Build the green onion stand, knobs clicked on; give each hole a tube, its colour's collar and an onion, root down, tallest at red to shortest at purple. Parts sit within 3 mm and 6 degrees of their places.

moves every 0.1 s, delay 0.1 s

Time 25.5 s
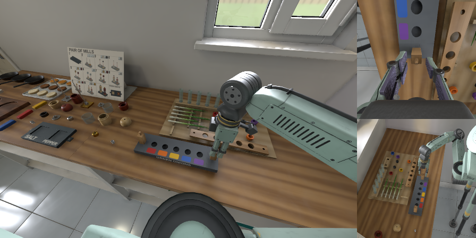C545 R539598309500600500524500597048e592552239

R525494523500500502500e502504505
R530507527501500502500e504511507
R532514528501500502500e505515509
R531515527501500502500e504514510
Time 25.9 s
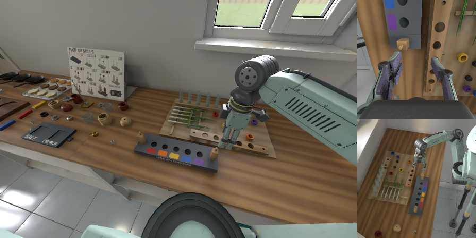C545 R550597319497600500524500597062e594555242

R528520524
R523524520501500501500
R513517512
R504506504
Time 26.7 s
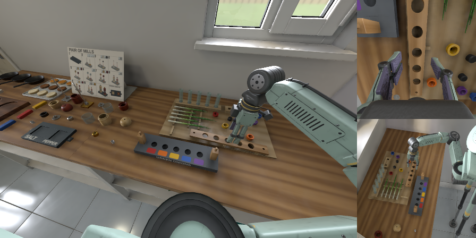C545 R561606329495600501524500597062e596563245

R502532500e502512498
R501524500
R499513500
hold
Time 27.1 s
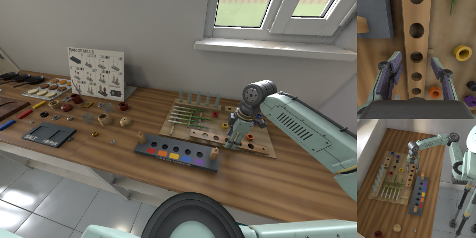C545 R561618329495600501525500597062e596567244

hold
R500499500500500500460
R500500500500500500460
R500500500500500500460
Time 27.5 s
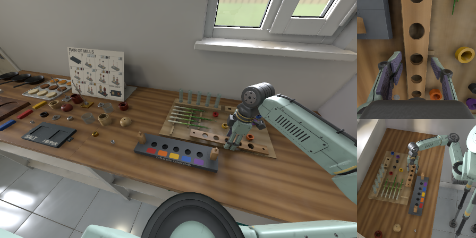C545 R561618329495600501525500597057e596567244

R500500500500500500460
R500500500500500500460
R500500500500500500490
R500500500500500500490
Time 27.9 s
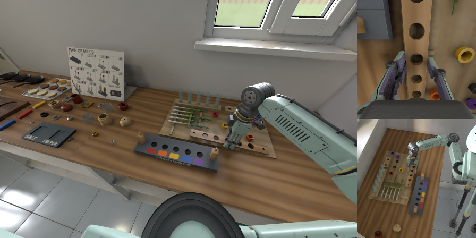C545 R561618329495600501525500597044e596567244

R500500500500500500490
hold
hold
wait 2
R500486500
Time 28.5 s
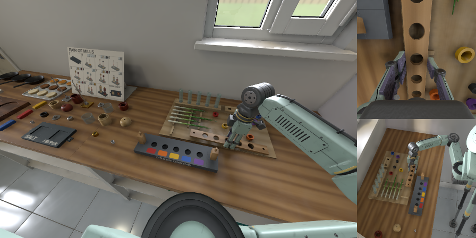C545 R561618329495600501525500597043e596567244

R498473500
R483471501e497482507
R467476501e495479515
R457480502500499499500e494480522
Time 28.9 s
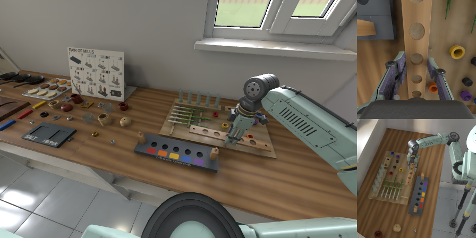C545 R556609329495600502525500597043e595561248

R455484502499500499500e493482526
R453486503499500499500e492482529
R454488502500500499500e490482529
R453488502500499499500e488481530
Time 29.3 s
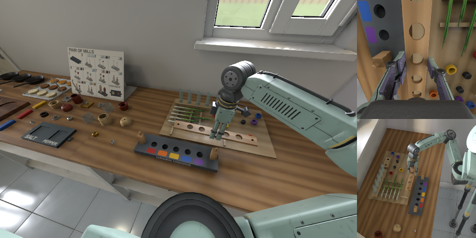C545 R540602330497600501525500597043e592554256

R455488502e485481530
R453488501499500499500e483483534
R453488499499500499500e485495539
R456491495500500499500e485498536
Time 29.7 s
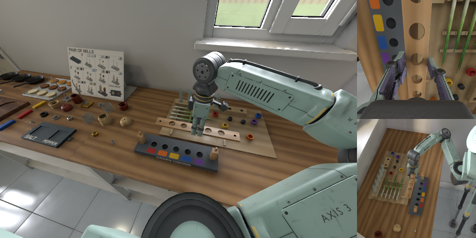C545 R517596330500600500524500597043e585546274

R462494492e486493525
R477496493
R491498497
hold
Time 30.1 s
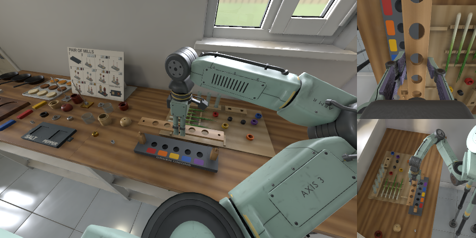C545 R504594328501600500525499597043e581544281

hold
R497501487
R494503475
R494506475
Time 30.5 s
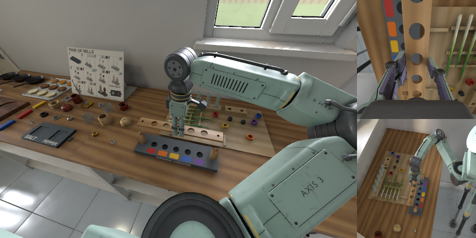C545 R503595324500600500524500597043e581544279

R496509482499500500500e504509500
R498511491e504515506
R499511497e504517508
R499513500
